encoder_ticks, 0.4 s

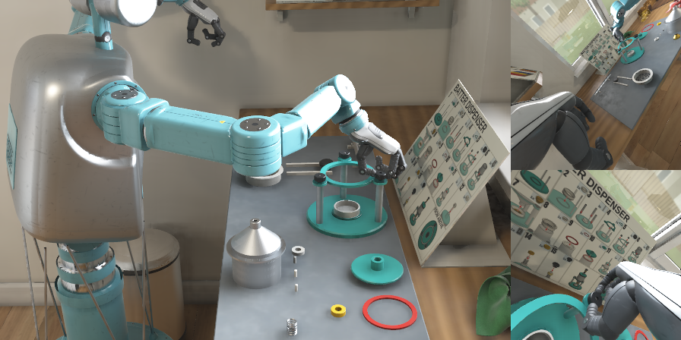R joints 102 57 -86 94 53 -85 80, 616 -392 130, 0 0 -100, 75 -67 0, 10, tips 17 29 106, 18 64 108, 6 44 65. L joints 128 78 -85 120 106 -75 6, 449 287 273, -1 0 -100, -77 64 1, 20, tips 17 -23 106, 17 -71 108, 6 -44 74. Torso joints 200. Base. Camera -157 -1600 865, 33 83 -45, 92 -38 -3
3204,2700,1066,3121,2653,1080,2955,10,17,29,106,18,64,108,6,44,65,3499,2934,1077,3410,3255,1192,2112,20,17,-23,106,17,-71,108,6,-44,74,200,0,0,2048

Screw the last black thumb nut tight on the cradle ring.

3195,2520,1083,2908,2659,797,3330,0,17,32,104,19,56,105,6,44,64,3497,2934,1075,3411,3254,1194,2111,20,17,-22,106,17,-72,108,6,-44,74,201,0,0,2048
